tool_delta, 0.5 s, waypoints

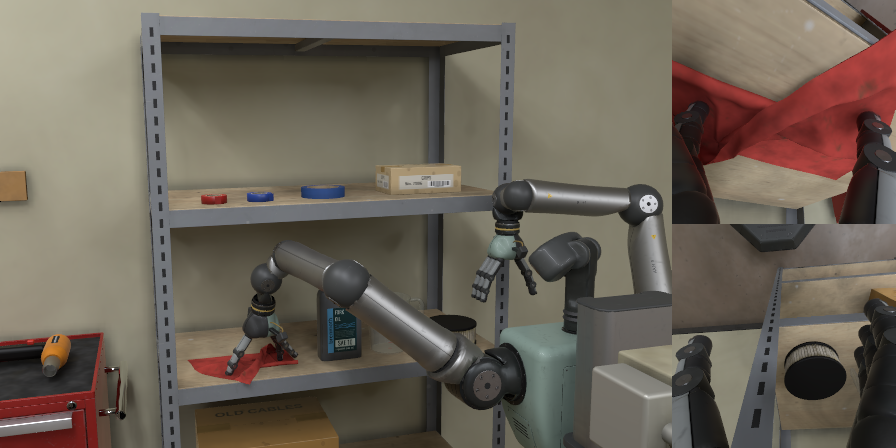R 420 434 1685, 0 100 0, -96 0 -27, 126, tips 0 -75 145, 23 74 147, 0 74 147, -23 74 147. L -209 607 1673, -16 97 20, -78 0 -63, 126, tips 0 76 145, 23 -102 130, 0 -74 146, -23 -102 129. Camera 623, 0 15 99, 100 1 0

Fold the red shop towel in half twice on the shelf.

R500500500500500500500 L502503483501477501500t500499500i500499499m500500501r500500500
